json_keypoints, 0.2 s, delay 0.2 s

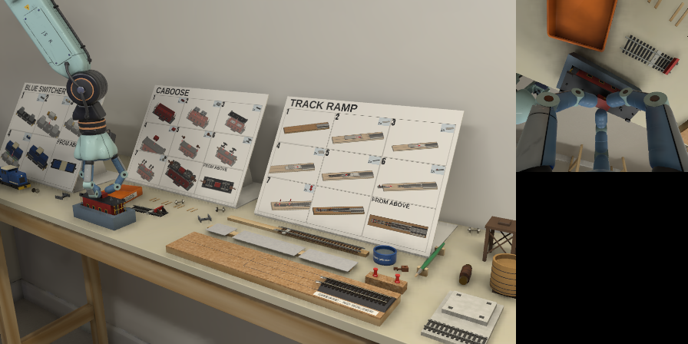R 303 -306 62, 1 -1 -100, 3 -100 1, 17, tips 0 -16 132, 14 8 132, -15 7 133. Base. Camera -335 -1304 451, 74 61 -29, 63 -78 -2
{"arm": {"points": [302.1, -304.8, 182.4, 302.3, -287.5, 62.3, 303.5, -324.0, 62.6], "thumb": [0.0, -16.1, 131.9], "index": [14.2, 7.5, 132.5], "middle": [-15.1, 7.4, 132.9]}, "base": [0.0, 0.0, 0.000]}

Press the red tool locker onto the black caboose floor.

{"arm": {"points": [302.1, -304.9, 178.2, 302.5, -294.9, 58.1, 303.3, -316.7, 58.3], "thumb": [0.0, -14.0, 130.8], "index": [7.4, 5.4, 128.0], "middle": [-7.8, 5.1, 128.6]}, "base": [0.0, -0.1, 0.000]}
